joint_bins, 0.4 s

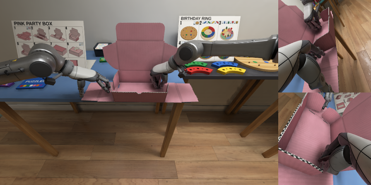R joints 93 61 -93 95 -71 39 155, 627 -100 819, 14 -8 -99, 37 93 -2, 0, tips 17 40 134, 25 52 134, 6 55 133, -11 56 131. L joints 62 79 -53 128 97 -52 -9, 558 210 831, 8 -2 -100, -35 94 -5, 104, tips 9 10 133, 25 -111 135, 6 -112 135, -11 -113 131. Torso joints 498. Base. Head 0 41. Camera 137 1 1204, 75 0 -66, 0 -100 0

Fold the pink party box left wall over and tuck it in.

126 127 127 128 126 125 129 0 128 128 128 128 128 128 128 128 128 128 128 128 76 97 195 127 107 84 132 255 128 128 128 128 128 128 128 128 128 128 128 128 136 128 128 128 128 128
